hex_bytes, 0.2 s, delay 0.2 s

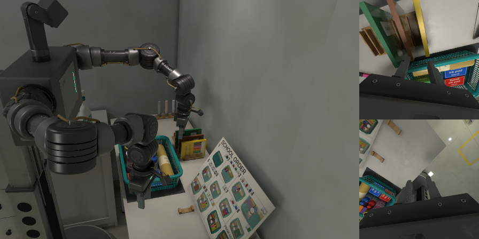R -87 718 684, 0 100 0, -33 0 -94, 36. L 44 822 1248, -5 100 -1, -20 -2 -98, 46. Base. Camera 1820, 2 51 86, 100 -4 0

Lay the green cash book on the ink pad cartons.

800800800800800800ABE8C56BA7E68158CA5E6959800800800
